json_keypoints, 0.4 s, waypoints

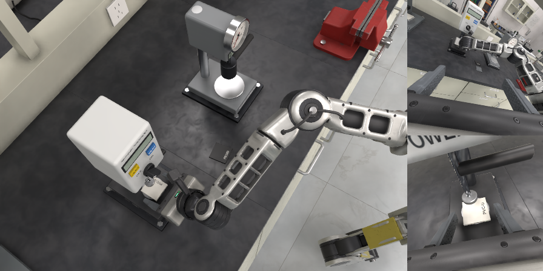R 675 -294 62, 58 -58 -57, -71 -71 0, 70. L 346 90 273, 47 -84 -28, -79 -54 29, 110. Camera 553 46 953, -2 -46 -89, -98 19 -8
{"right": {"points": [604.6, -224.2, 129.9, 706.2, -261.9, 61.5, 642.9, -325.5, 61.5]}, "left": {"points": [290.1, 190.9, 305.9, 295.0, 55.2, 291.6, 397.9, 125.2, 254.1]}}

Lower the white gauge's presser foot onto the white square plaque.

{"right": {"points": [569.9, -206.6, 152.7, 672.6, -241.1, 84.3, 611.3, -306.7, 84.3]}}
